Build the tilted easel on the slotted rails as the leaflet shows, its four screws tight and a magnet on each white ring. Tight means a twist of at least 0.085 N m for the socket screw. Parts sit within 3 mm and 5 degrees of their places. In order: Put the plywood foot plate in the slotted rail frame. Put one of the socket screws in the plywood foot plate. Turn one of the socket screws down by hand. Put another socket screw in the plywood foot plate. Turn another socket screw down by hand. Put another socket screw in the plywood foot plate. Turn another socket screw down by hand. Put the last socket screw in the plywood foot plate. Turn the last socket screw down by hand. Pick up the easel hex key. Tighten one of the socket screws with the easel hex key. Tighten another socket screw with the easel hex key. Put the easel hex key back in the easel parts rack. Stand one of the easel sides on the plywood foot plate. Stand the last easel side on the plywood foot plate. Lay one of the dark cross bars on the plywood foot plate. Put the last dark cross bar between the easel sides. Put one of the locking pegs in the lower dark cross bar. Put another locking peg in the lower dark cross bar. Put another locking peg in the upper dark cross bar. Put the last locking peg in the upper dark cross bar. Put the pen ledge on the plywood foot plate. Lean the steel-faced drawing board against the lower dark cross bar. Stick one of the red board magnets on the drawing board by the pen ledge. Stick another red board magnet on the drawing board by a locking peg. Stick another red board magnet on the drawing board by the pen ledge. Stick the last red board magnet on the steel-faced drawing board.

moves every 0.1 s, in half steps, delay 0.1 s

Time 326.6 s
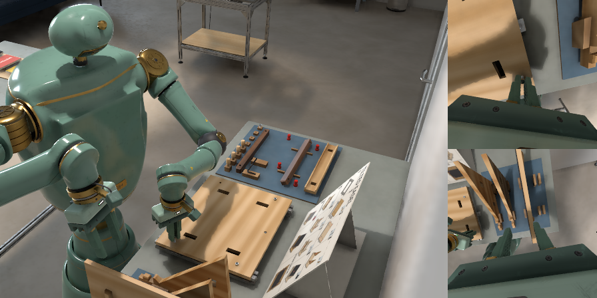C534 R444685425523597488460498408045e364655421 L469747495500600500418500442008e495708561

hold
hold
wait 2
L498498501
L500496503
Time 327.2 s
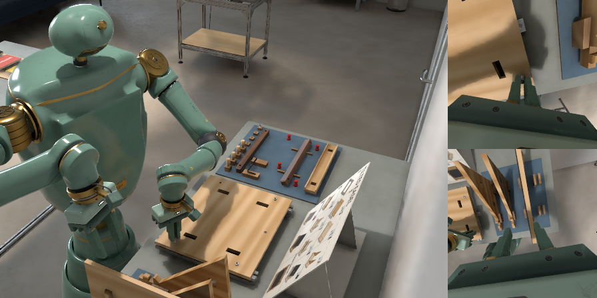C534 R444685425523597488460498408045e364655420 L469747495500600500418500442008e495708560

L501496504
L499498506
hold
hold
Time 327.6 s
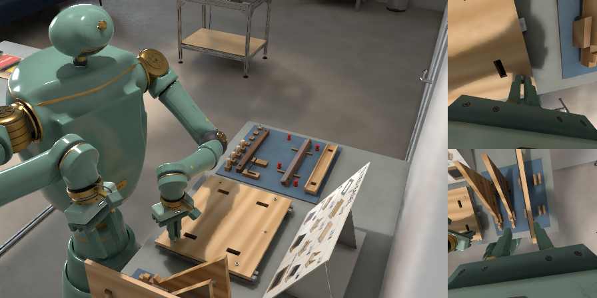C534 R444685425523597488460498408045e364655420 L469747496500600500418500442008e496708561

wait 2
L500498503
L500500503
L500504503
L500506503
L501504502
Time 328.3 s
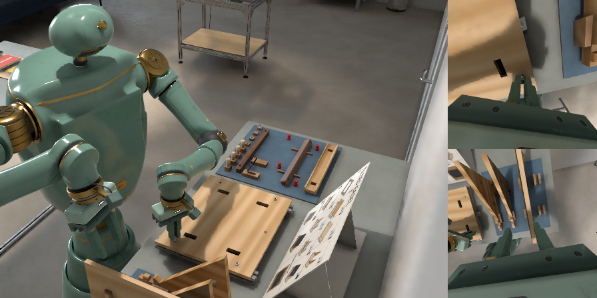C534 R444685425523597488460498408045e364655420 L469747496500600500418500442008e496708561

L501506502
hold
L501504502
L501504502
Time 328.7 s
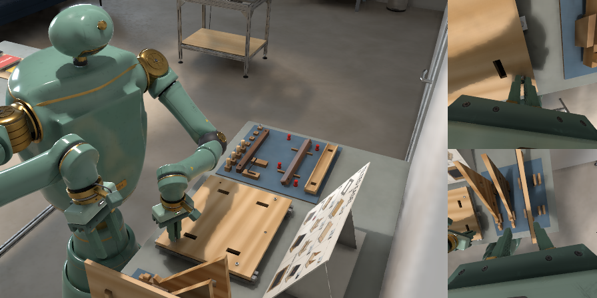C534 R444685425523597488460498408045e364655420 L469748496500600500418500442008e495709562

L498506501
L498506501
L498506501
hold
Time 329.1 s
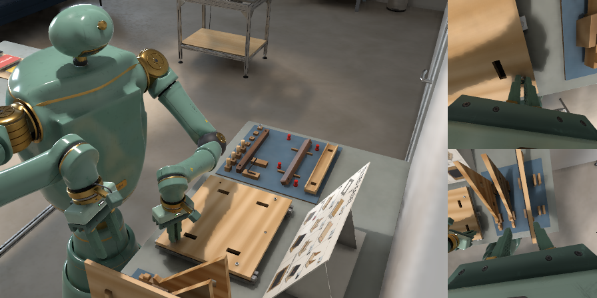C534 R444685425523597488460498408045e364655420 L469749496500600500418500442008e495710562

L498504501
L500504503
L500504503
L500498500
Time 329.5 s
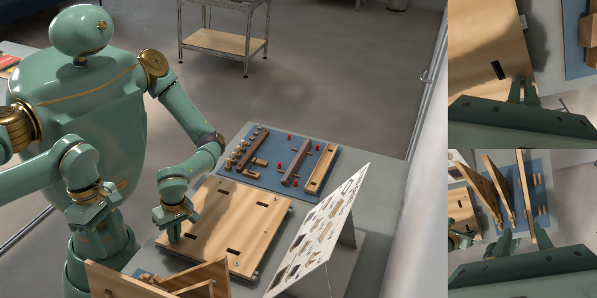C534 R444685425523597488460498408045e364655420 L469750496500600500418500442009e494710562

L501498502
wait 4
L503498500
L504498499
hold
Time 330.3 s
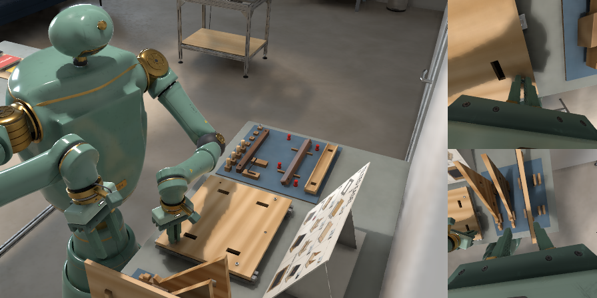C534 R444685425523597488460498408045e364655420 L469751496500600500418500442008e494710562

hold
hold
hold
hold
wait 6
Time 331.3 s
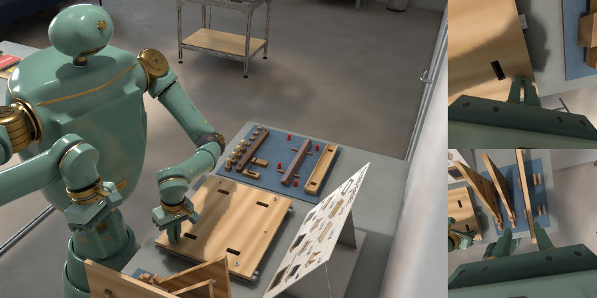C534 R444685425523597488460498408045e364655420 L469751496499600500418500442008e494710562

hold
hold
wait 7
L506498501499508498500
L506498501499520498500
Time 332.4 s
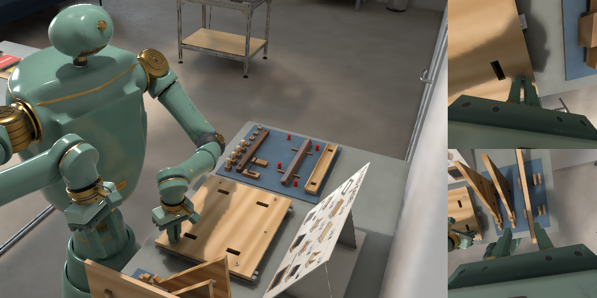C534 R444685425523597488460498408045e364655420 L469751496499600500418500443008e494710562

L504498499499528498500
L504498499499530498500
L504498499499532498500
L504498499500532497500
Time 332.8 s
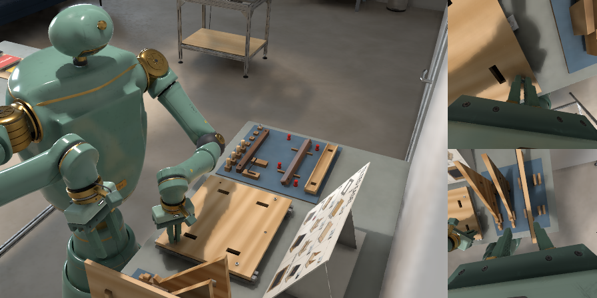C534 R444685425523597488460498408045e364655420 L469751496499600500408499460008e494711562

L504498499500532497500
L504498499499532498500
L504498499499532498500
L504498499499532498500
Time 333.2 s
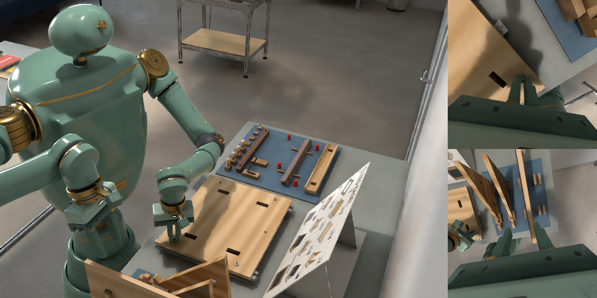C534 R444685425523597488460498408045e364655420 L469751496500600500401500483008e494711562

L504498499500532500500
L504498499500530500500
L504498499499530498500
L504498499499532498500
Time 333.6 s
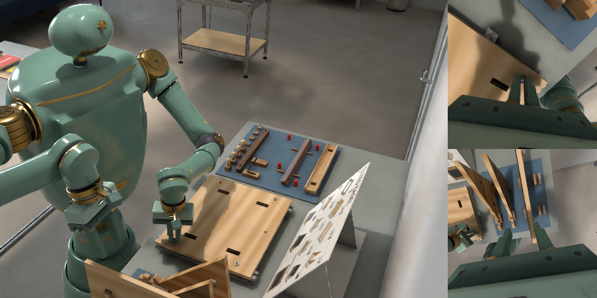C534 R444685425523597488460498408045e364655420 L469751496499600500400499506008e494711562

L504498499499532498500
L504498499499532498500
L504498499499532498500
L504498499499532498500
